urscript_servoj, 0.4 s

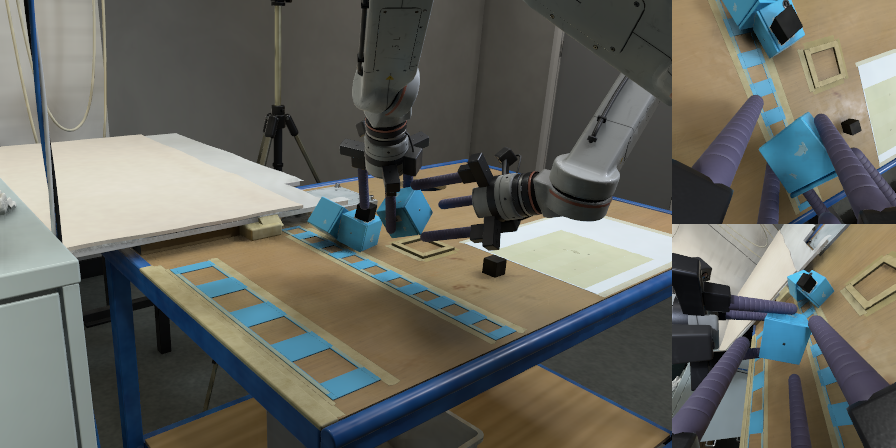R joints 110 17 51 121 -14 87 103, 636 40 143, 91 23 -33, 23 -97 -6, 81. L joints 128 17 31 91 138 34 17, 711 64 124, 27 -33 -90, -12 -94 31, 71. Torso joints 655. Camera -26 756 435, 74 -59 -32, -61 -79 3
servoj([1.9148, 0.3021, 0.8821, 2.1198, -0.2400, 1.5155, 1.8032]) # right
rq_move(77) # right
servoj([2.2309, 0.2888, 0.5435, 1.5863, 2.4129, 0.5886, 0.2940]) # left
rq_move(100) # left
set_torso([0.655])

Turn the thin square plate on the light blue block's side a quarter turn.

servoj([1.8943, 0.2985, 0.8874, 2.0747, -0.2343, 1.4783, 1.8055]) # right
servoj([2.2311, 0.2905, 0.5446, 1.5859, 2.4132, 0.5915, 0.2918]) # left
rq_move(134) # left
